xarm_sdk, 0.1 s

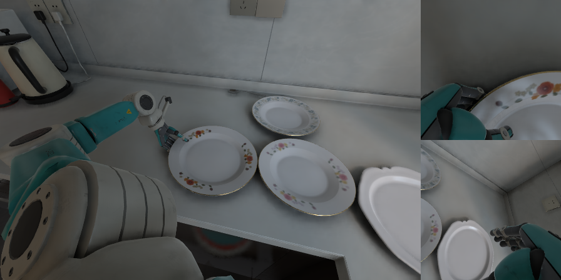R 395 46 290, 0 0 -100, 100 0 0, 63, tips 10 -8 81, 14 69 82, 3 70 83, -8 70 80, -19 69 68. L 213 416 25, 65 -61 -45, 26 -38 89, 20, tips 10 -16 83, 14 -46 82, 2 -45 82, -8 -46 80, -18 -48 72. Head 58 45. Camera 90 71 395, 37 60 -71, 85 -53 0
right.set_servo_cartesian([394.9, 45.7, 289.6, -179.9, 0.1, 90.1])
right.set_gripper_position(850)
right.move_thumb(9.8, -7.6, 81.3)
right.move_index(13.9, 69.4, 82.1)
right.move_middle(2.6, 69.8, 82.7)
right.move_ring(-8.3, 70.1, 80.3)
right.move_little(-18.6, 68.6, 67.6)
left.set_servo_cartesian([212.9, 416.1, 25.3, 116.9, -5.1, 44.5])
left.set_gripper_position(266)
left.move_thumb(9.7, -15.6, 82.5)
left.move_index(14.2, -45.8, 82.5)
left.move_middle(2.3, -44.9, 82.4)
left.move_ring(-8.1, -46.5, 80.1)
left.move_little(-17.7, -47.6, 71.8)
head.move(57.9, 45.0)

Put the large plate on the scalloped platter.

right.set_servo_cartesian([395.1, 46.0, 289.5, -179.9, 0.1, 90.1])
left.set_servo_cartesian([213.5, 416.5, 25.4, 115.2, -4.4, 44.7])
left.set_gripper_position(136)
left.move_thumb(9.7, -21.6, 81.5)
left.move_index(14.2, -41.8, 82.5)
left.move_middle(2.2, -41.0, 82.4)
left.move_ring(-8.1, -41.5, 80.1)
left.move_little(-17.7, -42.6, 71.8)
